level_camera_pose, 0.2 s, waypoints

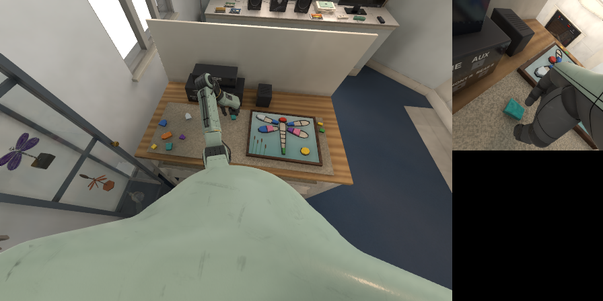R 26 683 611, 0 100 1, 100 0 9, 24, tips 19 26 149, 20 86 150, 8 52 89, -13 48 80. Camera 746, 0 88 47, 100 0 0
R507671403500600501600500509024t500500500i500500500m500500500r500500500

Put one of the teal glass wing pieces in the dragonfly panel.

R506671403500600500600500506024r500500499
